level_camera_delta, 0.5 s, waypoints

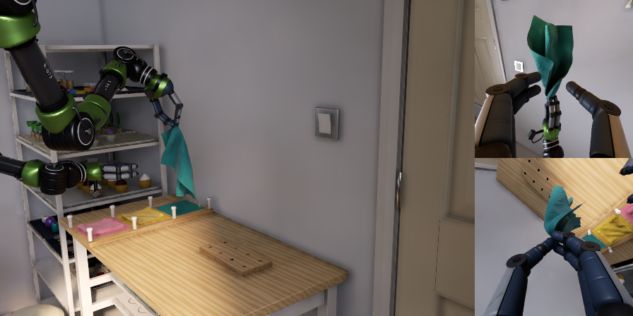R -205 195 1469, 35 93 6, -92 34 18, 0, tips 0 -6 146, 12 5 147, -12 5 148. L -338 335 1430, 97 2 25, -25 0 97, 38, tips 0 28 145, 12 -27 146, -12 -28 146. Base. Camera 1383, -1 21 98, 100 3 0

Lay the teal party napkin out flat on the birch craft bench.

R500500500t500516492i500489495m500485493 L570477506500496497499t500500501i500500501m500501500 B500500500
